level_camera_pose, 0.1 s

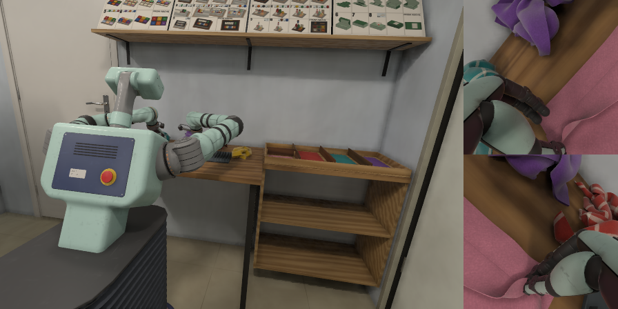R -185 342 1253, -4 98 -19, 18 19 96, 0, tips 13 35 106, 18 42 105, 5 42 106. L -394 323 1262, -2 100 -9, -18 -9 -98, 33, tips 12 -17 105, 18 -62 106, 4 -62 105. Base. Camera 1158, 2 27 96, 100 -6 0
R454585563496598481518519596000t500500500i500500500m500500500 L401581565498600491482491402033t500500500i500500500m500500500 B500500500

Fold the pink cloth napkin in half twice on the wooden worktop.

Rt502522491i499487494m499492496 L402582564499600492481492402025t500496500i500503500m500502500
